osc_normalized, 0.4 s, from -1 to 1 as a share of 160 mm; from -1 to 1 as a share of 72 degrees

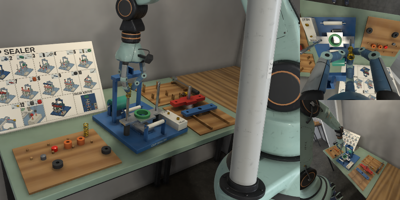R 396 166 207, -4 1 -100, 43 90 -1, 13, tips 0 -13 146, 14 8 146, -12 7 146. Base. Camera -325 650 571, 71 -57 -43, -60 -80 7

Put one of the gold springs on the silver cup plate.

[0.004, 0.006, -0.123, 0.000, 0.000, 0.000, 0.99, 0.000, 0.000, 0.000, 0.000, 0.000, 0.000, 0.000, 0.000, 0.000, 0.000, 0.000, 0.000]
